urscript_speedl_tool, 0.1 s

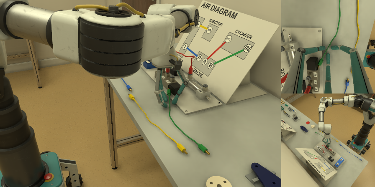R 96 481 726, 12 99 -1, -99 12 11, 24, tips 0 -18 199, 16 9 199, -16 9 199. Base. Camera 494, 0 52 85, 100 0 0

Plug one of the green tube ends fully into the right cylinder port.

speedl(in_tool([-0.006, -0.004, 0.006, 0.00, 0.00, 0.00]), a=5)
rq_move(234)
set_thumb([0.000, 0.000, 0.000])
set_index([0.000, 0.000, 0.000])
set_middle([0.000, 0.000, 0.000])
set_base([0.000, 0.000, 0.00])
